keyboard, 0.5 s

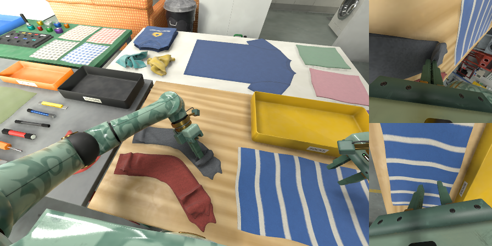R 421 424 156, 0 100 0, -14 0 99, 33. L 54 530 268, 47 72 -51, 49 -69 -53, 3. Base. Head 10 52. Camera 1406, 0 79 62, 100 0 0

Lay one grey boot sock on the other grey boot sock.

L> a1 f1 w1 z3
